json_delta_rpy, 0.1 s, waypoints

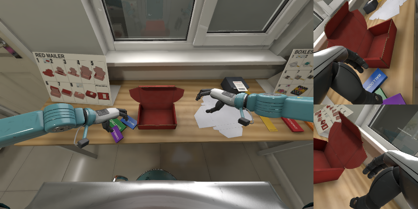R 457 -229 892, 17 34 -93, 77 54 34, 60, tips 15 9 124, 21 84 125, 4 84 125. L 372 181 851, 2 -8 -100, -71 70 -7, 65, tips 15 -7 125, 21 -87 126, 4 -87 125. Base. Head 0 54. Camera 158 0 1307, 58 0 -81, 0 -100 0

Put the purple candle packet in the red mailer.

{"right": {"position": {"x": -0.3, "y": 0.0, "z": -0.2}, "rotation": {"roll": -0.1, "pitch": 0.0, "yaw": 0.4}, "grip": 0.63, "thumb": {"thumb_x": 0.1, "thumb_y": -0.3, "thumb_z": 0.0}, "index": {"index_x": 0.0, "index_y": 0.2, "index_z": 0.0}, "middle": {"middle_x": 0.0, "middle_y": 0.2, "middle_z": 0.0}}, "left": {"position": {"x": 0.4, "y": 12.0, "z": -15.6}, "rotation": {"roll": -2.7, "pitch": -1.2, "yaw": -3.9}, "grip": 0.72, "thumb": {"thumb_x": 0.0, "thumb_y": 1.4, "thumb_z": 0.0}, "index": {"index_x": 0.0, "index_y": -1.7, "index_z": 0.0}, "middle": {"middle_x": 0.0, "middle_y": -1.7, "middle_z": 0.0}}, "base": {"forward": -0.3, "left": -0.1, "turn_left": 0.0}, "head": {"pan": 0.5, "tilt": 0.1}}
